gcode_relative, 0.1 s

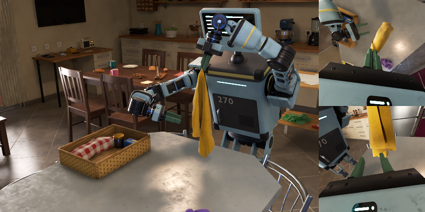R 535 -78 1104, -50 81 -31, 85 53 -1, 44. L 492 28 1355, 24 -23 -94, -8 96 -26, 2. Base. Camera 1781 793 1685, -74 -59 -32, -61 79 -3

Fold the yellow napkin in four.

T1 G91 G1 X-0.2 Y-0.3 Z0.6 A0.0 B0.0 C0.2 S44.0
T2 G91 G1 X-5.3 Y-0.5 Z0.7 A0.0 B0.0 C-2.8 S0.0
